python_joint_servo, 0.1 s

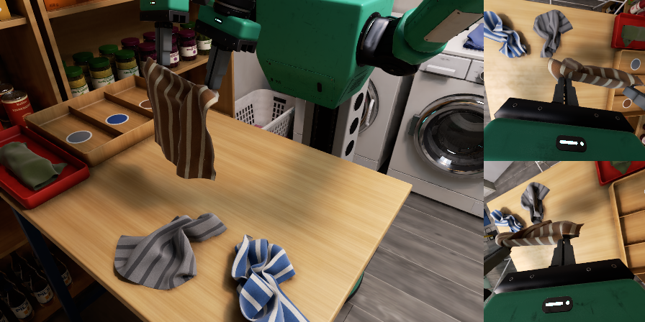R joints 128 33 -102 106 -70 77 -103, 551 -79 290, 28 14 -95, -7 -98 -17, 2. L joints 133 31 -110 105 113 -72 65, 562 79 288, 28 -14 -95, -8 -99 12, 3. Torso joints 555. Base. Camera 995 529 551, -61 -54 -58, -66 75 -1
right.servo_j([2.237, 0.572, -1.787, 1.855, -1.226, 1.344, -1.797])
right.gripper.move(0.002)
left.servo_j([2.320, 0.538, -1.913, 1.826, 1.980, -1.259, 1.133])
left.gripper.move(0.003)
torso.move(0.555)
base.move(0.000, 0.000, 0.000)

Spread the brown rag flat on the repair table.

right.servo_j([2.274, 0.570, -1.771, 1.841, -1.234, 1.358, -1.830])
right.gripper.move(0.000)
left.servo_j([2.368, 0.541, -1.904, 1.824, 1.982, -1.272, 1.169])
left.gripper.move(0.005)
